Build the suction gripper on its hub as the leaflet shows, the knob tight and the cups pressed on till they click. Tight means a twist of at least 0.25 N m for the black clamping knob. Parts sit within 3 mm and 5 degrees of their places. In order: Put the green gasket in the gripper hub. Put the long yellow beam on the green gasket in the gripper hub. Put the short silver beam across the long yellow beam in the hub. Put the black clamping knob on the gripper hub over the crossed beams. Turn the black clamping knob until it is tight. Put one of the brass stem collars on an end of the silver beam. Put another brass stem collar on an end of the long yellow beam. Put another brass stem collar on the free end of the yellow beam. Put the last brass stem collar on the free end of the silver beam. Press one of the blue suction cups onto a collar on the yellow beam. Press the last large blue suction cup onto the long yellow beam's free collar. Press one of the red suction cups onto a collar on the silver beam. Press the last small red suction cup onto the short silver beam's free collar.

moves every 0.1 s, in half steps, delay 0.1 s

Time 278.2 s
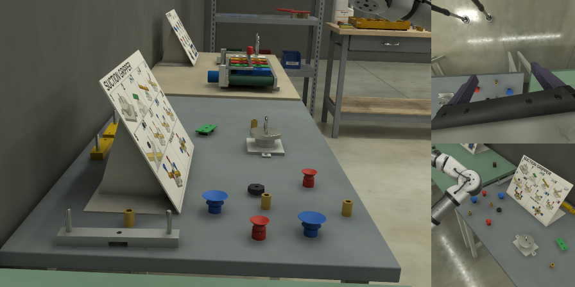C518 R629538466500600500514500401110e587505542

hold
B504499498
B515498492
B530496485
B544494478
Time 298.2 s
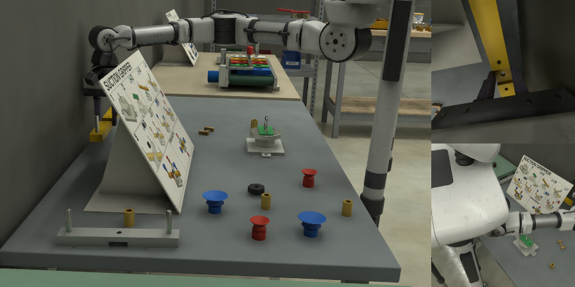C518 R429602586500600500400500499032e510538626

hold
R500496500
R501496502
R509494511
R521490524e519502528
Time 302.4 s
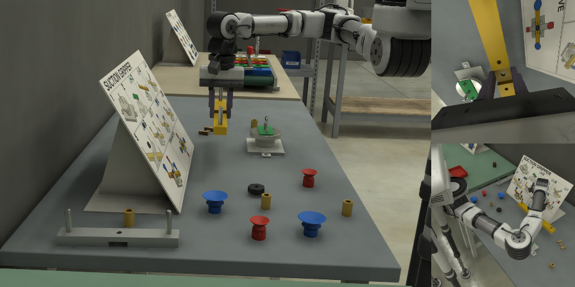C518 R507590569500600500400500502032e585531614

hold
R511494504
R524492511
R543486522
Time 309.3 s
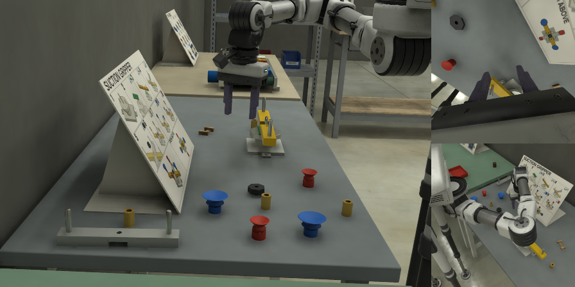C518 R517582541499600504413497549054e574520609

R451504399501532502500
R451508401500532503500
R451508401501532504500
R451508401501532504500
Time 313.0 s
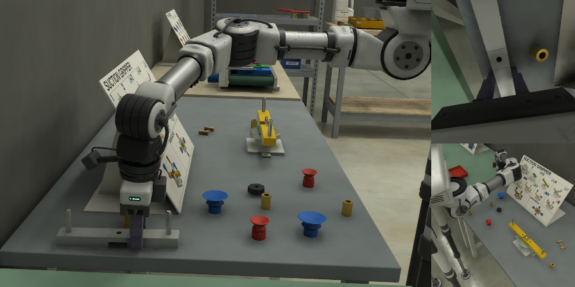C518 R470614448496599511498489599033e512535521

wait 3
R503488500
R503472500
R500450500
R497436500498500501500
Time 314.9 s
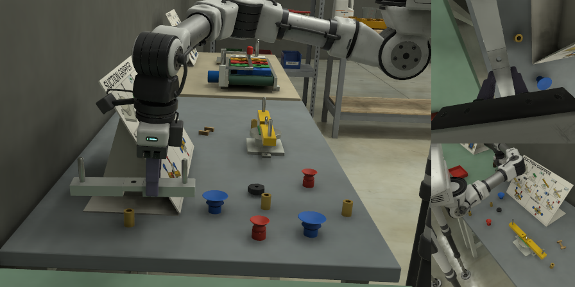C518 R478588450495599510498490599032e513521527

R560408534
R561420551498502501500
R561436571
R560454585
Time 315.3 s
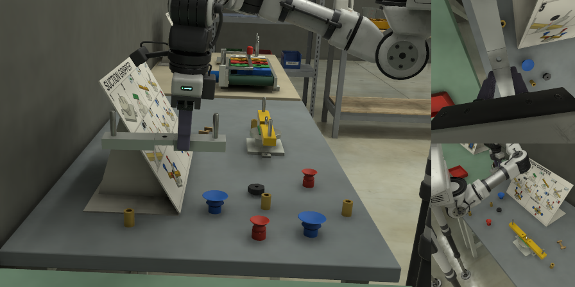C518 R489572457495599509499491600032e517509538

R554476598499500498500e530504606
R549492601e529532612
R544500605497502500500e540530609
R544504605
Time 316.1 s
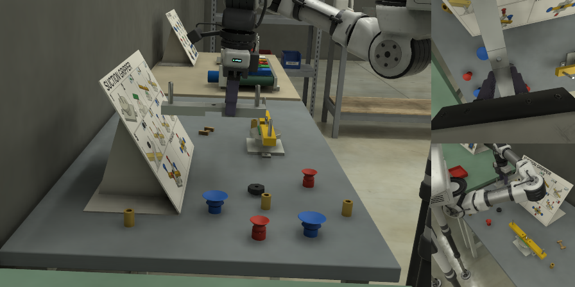C518 R511568501494600506500494600032e537511582

R546506607e604508586
R544504605498500501500e614512581
R547504605
R548504607498502501500
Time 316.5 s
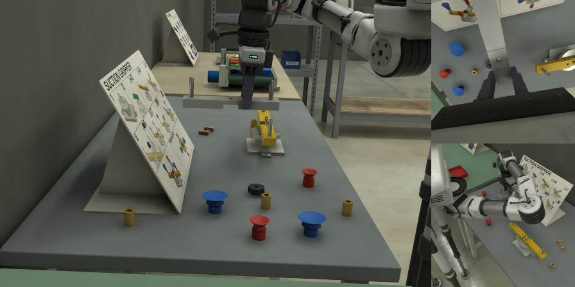C518 R521569523494600505500495600032e558514601

R548506607
R547508605497502500500
R546508607
R543508606
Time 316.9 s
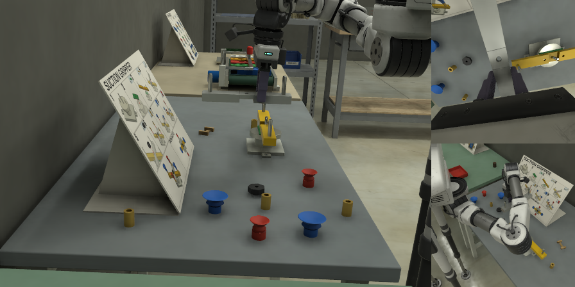C518 R531571546495600503501497600032e587521613

R543508603498500501500e631550504
R542510599e627536494
R541514595498502501500e617526484
R538520587
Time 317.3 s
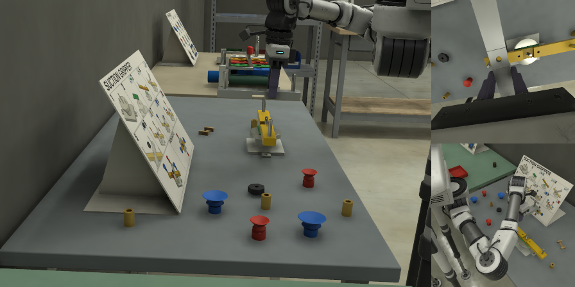C518 R540573567494600501501499600032e615531615

R532532576
R528542565
R520550545
R514554527
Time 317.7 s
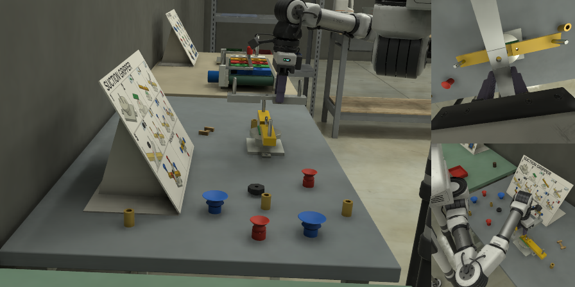C518 R546581582495600501502499600032e633538610

R506550513
R501538504
R498520501498500501500
hold
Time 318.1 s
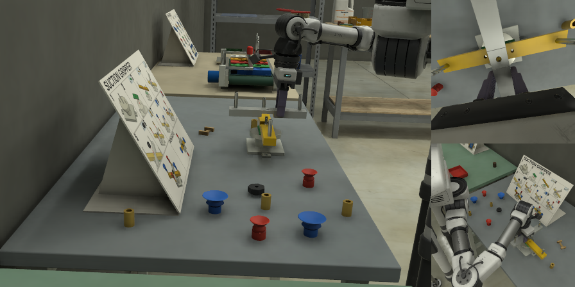C518 R547591585495600501502499600032e637544609

hold
hold
R498500497501502502500
R498504494501502504500
R499506496
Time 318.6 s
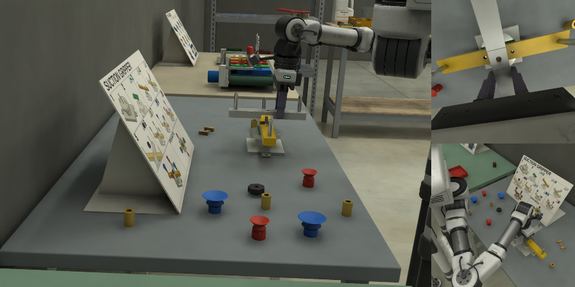C518 R547592585494600501503499600032e637544609

R499506498
R499504498
R499506498
R500508500
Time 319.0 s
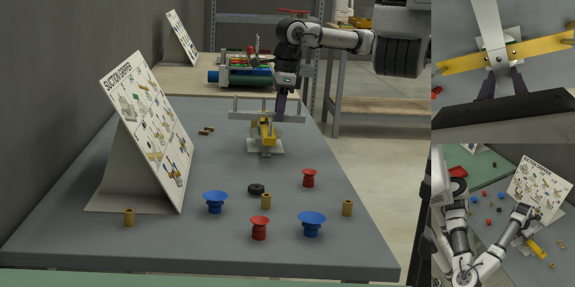C518 R547593584493600501503499600032e637546608

R500510500
R499514498
R499516498
R502512499
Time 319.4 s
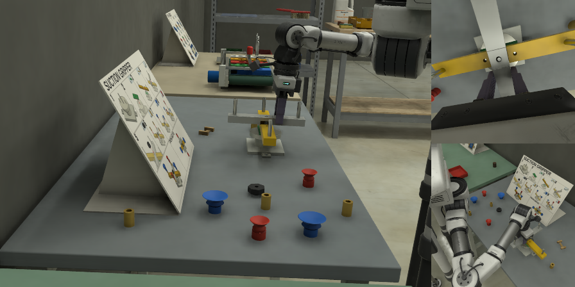C518 R547596584493600501503499600032e637547608

R502508499
hold
hold
hold
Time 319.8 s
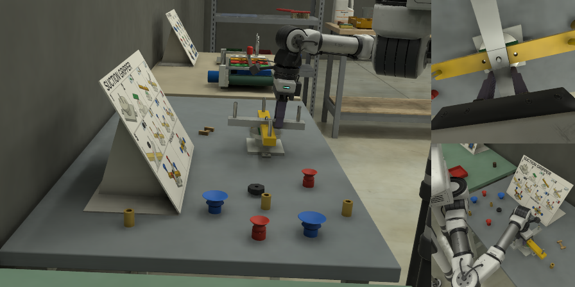C518 R547598584492600501503499600032e638548608

R502502499
hold
R504504499
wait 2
R504500499
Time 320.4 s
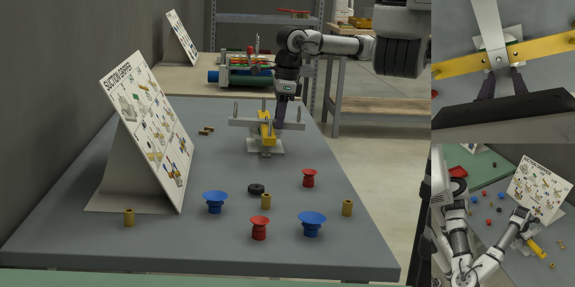C518 R547599584492600501503499600032e639548607

hold
hold
R502502499
R500506497
R499508498
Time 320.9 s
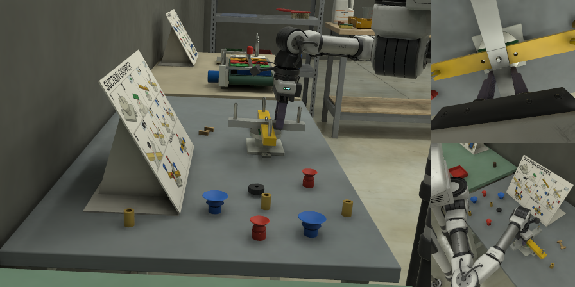C518 R547599584493600501503499600032e638548607

R499506498
hold
hold
R499502498500500500527
hold
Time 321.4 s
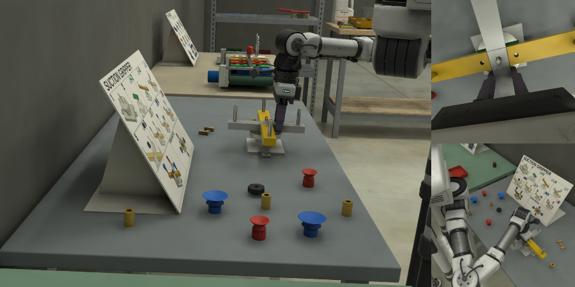C518 R547600584493600501503499600032e638549608

hold
hold
hold
hold
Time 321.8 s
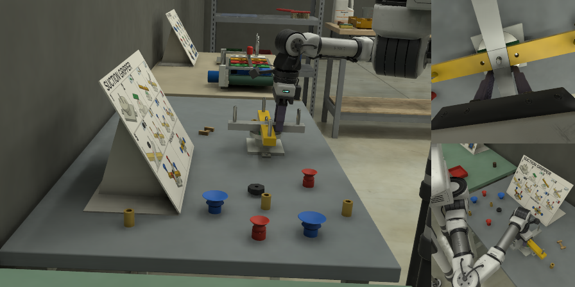C518 R547601584493600501503499600047e638549608

hold
hold
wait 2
R502486499
R500468497500498500500
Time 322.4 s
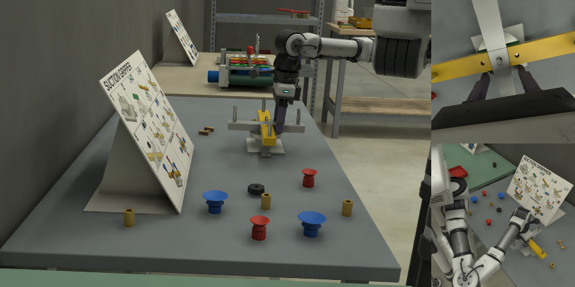C518 R547601584493600501503499600059e638549608

R489450489502492499500e474480513
R471442477502484499500e448472521
R456454463500474497500
R445474452500466497500
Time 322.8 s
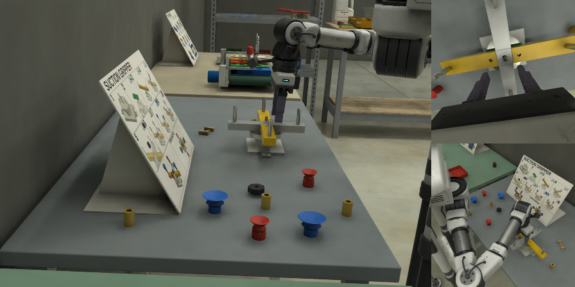C518 R545593582493600502499498600059e633545610

R436492448502462499500
R434498448502462499500
R435500447502462499500
R437500445502462499500
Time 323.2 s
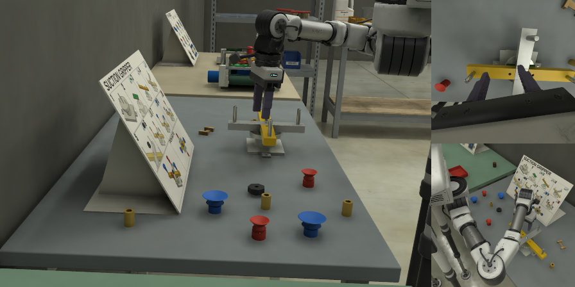C518 R532588571495600501472498596059e613541615

R440500443502462499500
R446498444502462499500
R456500443502462499500e416502490
R467504439502462499500
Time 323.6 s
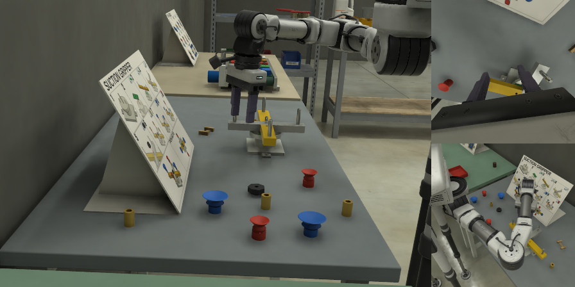C518 R520588561496600501449497586059e591538615

R479510435500462500500
R491512433500462500500
R506512429502462499500
R516512426500462497500
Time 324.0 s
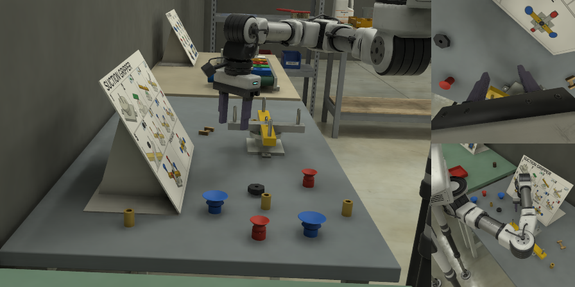C518 R514590546497600501425497566059e577539612

R523514423500462497500
R526516423499462498500
R527516421499462498500
R528516419499462498500
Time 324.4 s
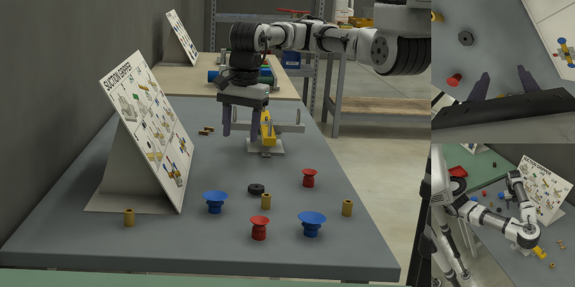C518 R519593530498600501410498542059e565540608

R530518418502462499500e430514463
R529520421502462499500
R524528430499466498500
R520534444499472498500
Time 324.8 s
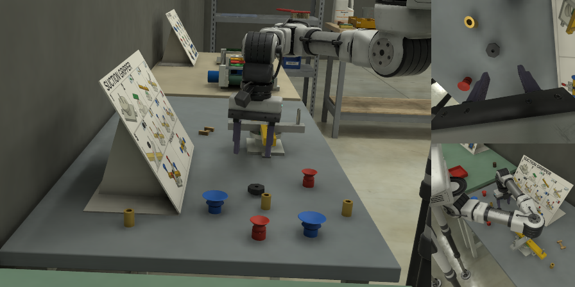C518 R525596513499600501401498516059e550542599

R512536467499484498500
R506530488
R502518499
hold
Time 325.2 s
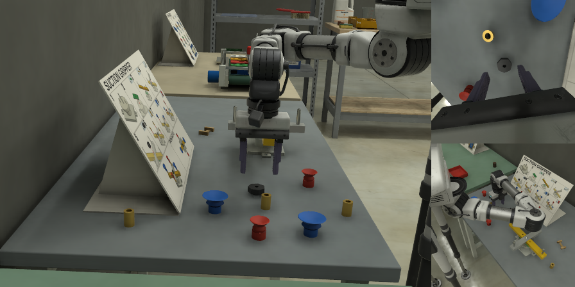C518 R528603505500600501400500502059e544545594

hold
R498500501
R498502501
R498508501
R498518501500502500500
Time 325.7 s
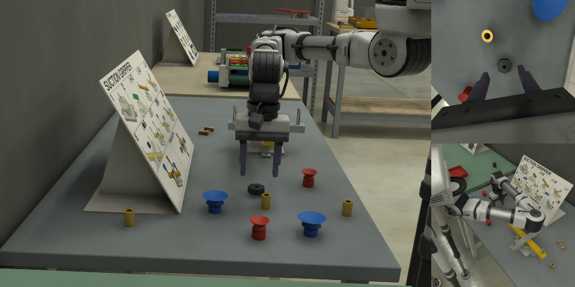C518 R528604505500600500400500503059e544546594

R497530500500504500500
R497538500
R498536501500502500500
R501528502500502500460
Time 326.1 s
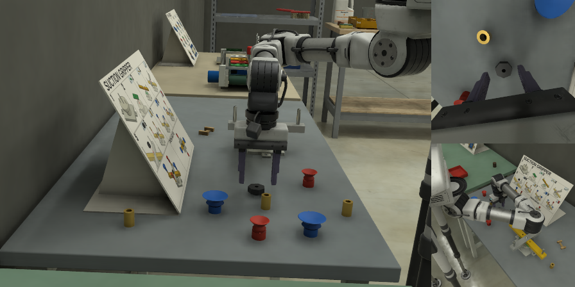C518 R527610505500600500400500504059e544548594

R501516502500500500460
R500506500500500500460
R500502500
R500500500500500500460
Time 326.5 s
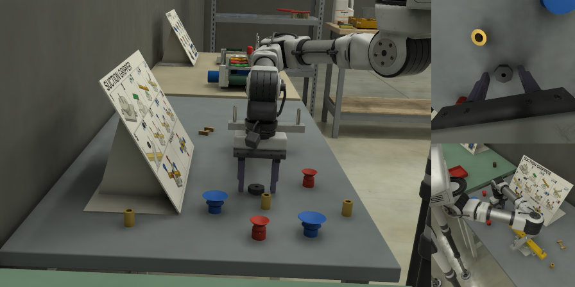C518 R527614506500600500400500505059e545550594

R500500500500500500460
hold
hold
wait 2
R500488500
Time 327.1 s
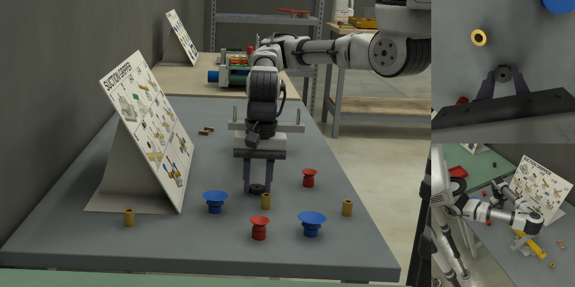C518 R527614506500600500400500505035e545550594

R502474499
R502454499
R500442500e497480500
R500448500e497480500
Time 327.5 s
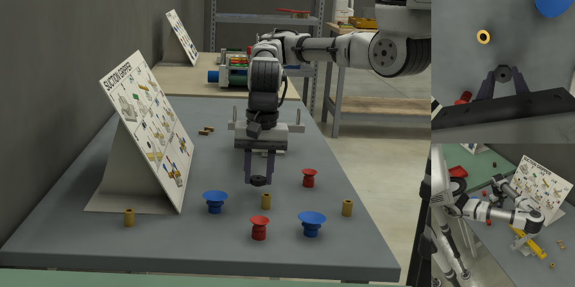C518 R527607506500600500400500505035e544547594

R500464500e497482500
R500482500e498488501
Re500500500
hold
